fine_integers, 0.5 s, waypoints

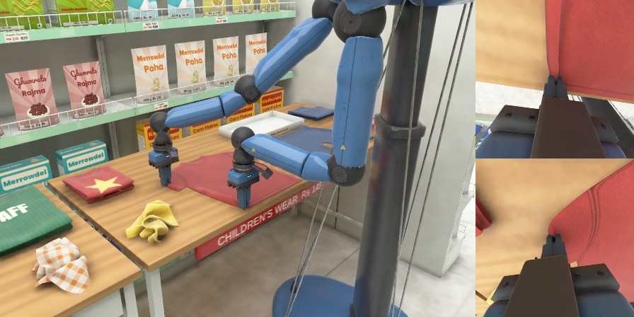R 638 -93 815, 0 0 -100, -67 -74 0, 5. L 349 55 815, 0 0 -100, -68 -74 0, 5. Base. Camera 295 1164 1454, 6 -92 -40, -100 -6 -1
63770,-9345,81487,-29278,11361,-42,468,34905,5481,81457,29238,-11421,48,471,0,0,0

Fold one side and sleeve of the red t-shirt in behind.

63464,-9730,81147,-29313,11371,16,600,34600,5170,81130,29229,-11420,20,0,8,9,0
